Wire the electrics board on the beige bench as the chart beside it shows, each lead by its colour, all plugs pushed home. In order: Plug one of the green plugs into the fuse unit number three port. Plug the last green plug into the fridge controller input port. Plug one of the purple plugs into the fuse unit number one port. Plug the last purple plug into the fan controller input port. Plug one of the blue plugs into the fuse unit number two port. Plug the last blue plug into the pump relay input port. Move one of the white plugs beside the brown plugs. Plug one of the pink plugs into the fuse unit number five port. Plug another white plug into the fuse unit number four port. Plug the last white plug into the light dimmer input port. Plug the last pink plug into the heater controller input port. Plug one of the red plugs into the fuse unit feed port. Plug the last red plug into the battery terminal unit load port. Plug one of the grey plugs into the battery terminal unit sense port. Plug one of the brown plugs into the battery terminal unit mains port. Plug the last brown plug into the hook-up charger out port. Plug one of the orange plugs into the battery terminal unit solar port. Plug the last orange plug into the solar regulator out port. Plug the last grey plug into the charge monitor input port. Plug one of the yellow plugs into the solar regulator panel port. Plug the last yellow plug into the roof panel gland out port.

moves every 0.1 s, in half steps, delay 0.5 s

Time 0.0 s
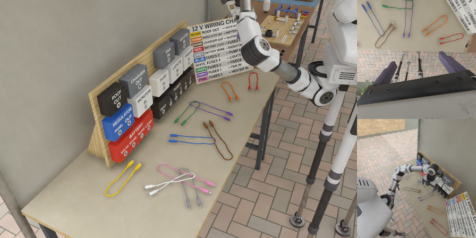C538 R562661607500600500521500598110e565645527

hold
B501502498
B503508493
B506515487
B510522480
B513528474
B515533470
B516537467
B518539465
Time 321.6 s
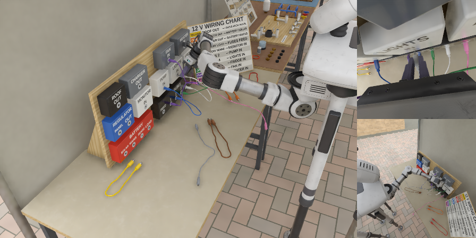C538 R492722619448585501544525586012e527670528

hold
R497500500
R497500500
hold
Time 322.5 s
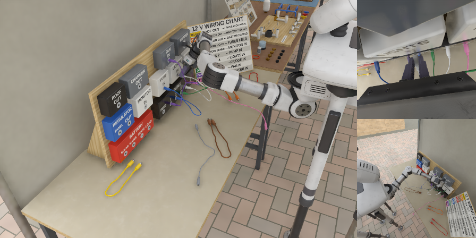C538 R491722620448585501544525586012e527671529

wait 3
R500502500
R496502501
R491502504
R486502505
hold
hold
R490502503
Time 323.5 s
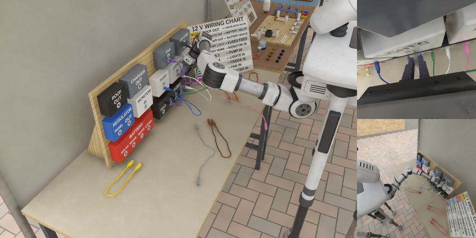C538 R491722620448585501544525586012e527671529

hold
R488504504
hold
hold
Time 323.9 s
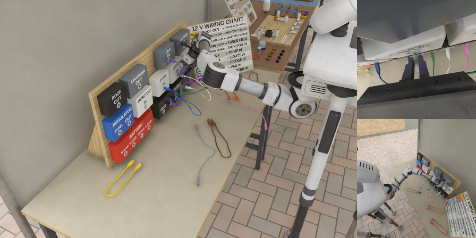C538 R490722620448586501544525586012e527671530

R490504503
R488502504
R488504504500500500500
hold
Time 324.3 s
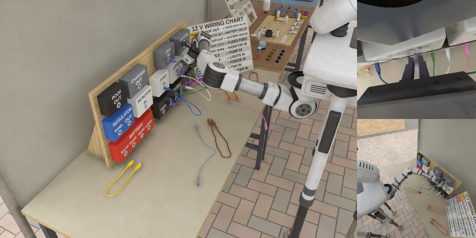C538 R489722621449586501544525586012e527671530

R488504504
hold
hold
R486504505
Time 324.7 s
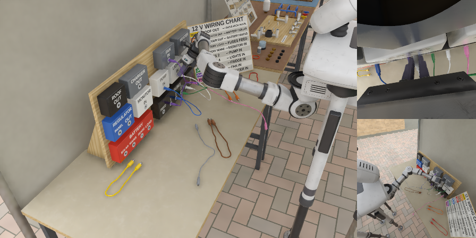C538 R489722621449586501544526586012e527671531

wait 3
R488504504
R494504502
R497504500
R500504497
R505504496
R506504495
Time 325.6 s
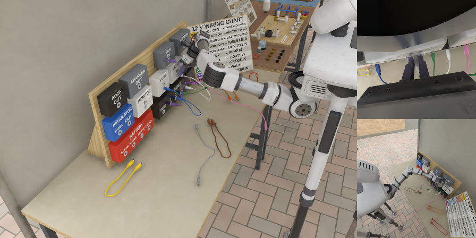C538 R489722621449586500544526586012e527671531

hold
R503502498
hold
hold
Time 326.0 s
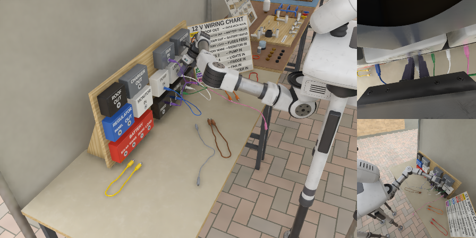C538 R489722621448585501544525586012e527671530

hold
hold
R502502499
hold
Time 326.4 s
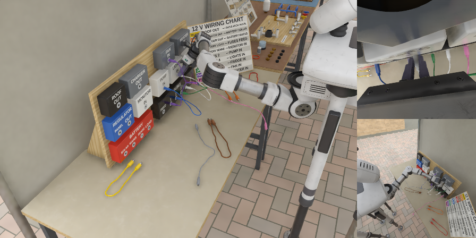C538 R489722621448585502544525586012e527671530

hold
hold
R500504497499500498516
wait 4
R501498502
R507492500
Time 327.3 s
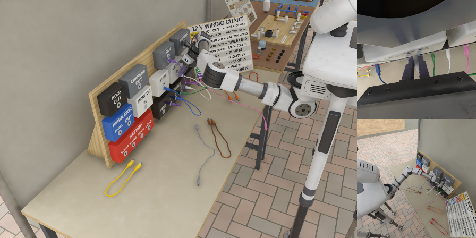C538 R489722621448585501544525586013e527671530

R519478498
R537462492
R555450484502500499500
R568446477505498496490
R570448473505498494500
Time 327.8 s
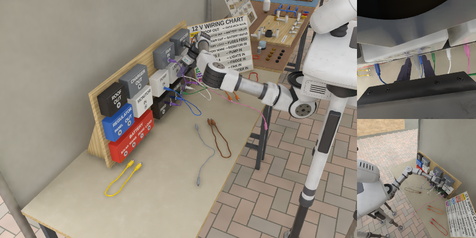C538 R489723621449586501544526586028e527671530

R565464476504490492500
R558486484504478492500
R553502490506470491500
R550508493506468491500
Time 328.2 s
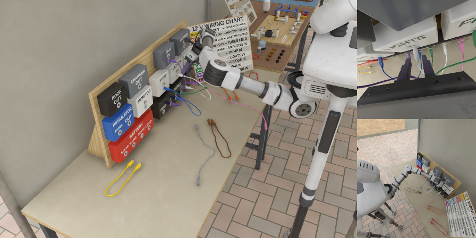C538 R497715619449586501544525586028e528666528

R548510494506466491500
R546510495504466492500
R544510495505468494500
R546512495508468494500
